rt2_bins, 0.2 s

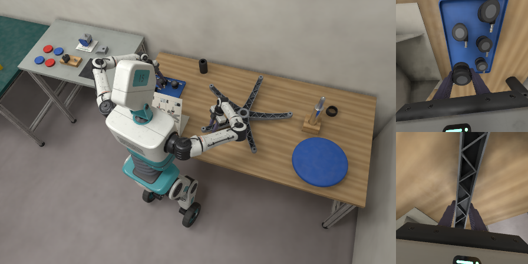R 416 -163 49, -29 18 -94, -54 -84 0, 38. L 523 302 132, 7 -34 -94, 96 28 -3, 49. Base. Camera -418 -763 1806, 38 33 -87, 53 -84 -9

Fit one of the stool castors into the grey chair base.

0 135 139 128 128 128 114 200 128 120 132 121 141 151 177 128 128 128
